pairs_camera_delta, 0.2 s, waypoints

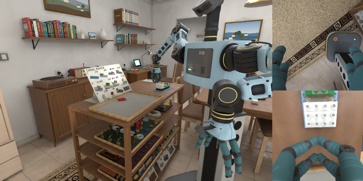R 188 -85 1445, 2 96 28, 75 17 -64, 0, tips 19 -5 130, 19 5 131, -19 5 130, -19 -5 130. L 264 217 505, 2 96 27, -30 -26 92, 112, tips 19 66 131, 19 -66 131, -19 -66 131, -19 66 131. Base. Camera 421, -2 -96 -27

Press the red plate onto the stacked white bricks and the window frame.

R: position x=-46 y=+6 z=-37 rotation rx=-0.1 ry=-1.4 rz=+0.1 grip=+15 thumb thumb_x=+0 thumb_y=-11 thumb_z=+0 index index_x=+0 index_y=+10 index_z=+0 middle middle_x=+0 middle_y=+11 middle_z=+0 ring ring_x=+0 ring_y=-10 ring_z=+0 | L: position x=+0 y=+1 z=+0 rotation rx=+0.1 ry=+0.0 rz=-0.1 | base forward=+0 left=+0 turn_left=-0.1
